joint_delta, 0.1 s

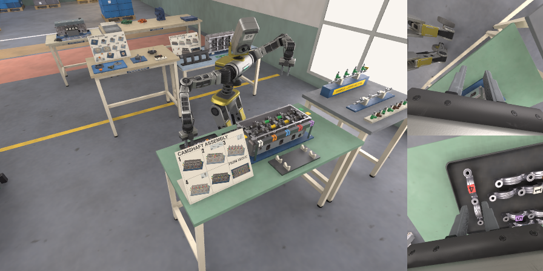R joints 88 123 -107 77 -84 71 -22, 77 -697 55, 0 0 -100, 43 90 1, 27. L joints 123 49 -99 115 -64 95 -14, 363 179 292, 0 0 -100, 98 18 0, 34. Torso joints 412. Base. Camera 828 -1565 1042, -46 63 -62, 82 57 -3

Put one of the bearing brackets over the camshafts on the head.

R501498497500499496501500 B500500500
